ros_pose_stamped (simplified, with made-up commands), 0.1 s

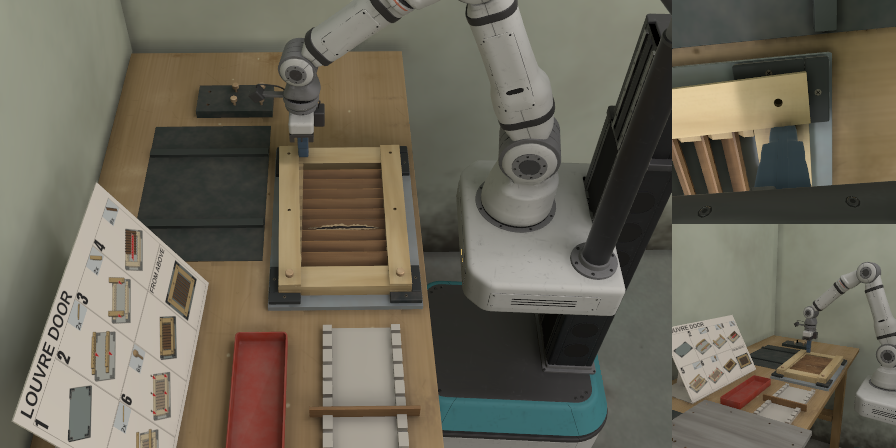R 503 -48 41, 0 0 -100, 6 -100 0, 0. Base. Camera 374 1135 1175, 3 -66 -75, -100 -5 0
pose: {position: {x: 0.5031, y: -0.0478, z: 0.0406}, orientation: {x: -1.000, y: -0.029, z: -0.001, w: 0.000}}
gripper: {position: 0.0000}
base: {forward: 0.0000, left: 0.0000, turn_left: 0.000}

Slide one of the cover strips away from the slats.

pose: {position: {x: 0.5064, y: -0.0478, z: 0.0404}, orientation: {x: -1.000, y: -0.029, z: -0.001, w: 0.001}}
gripper: {position: 0.0004}
base: {forward: 0.0002, left: 0.0000, turn_left: 0.000}
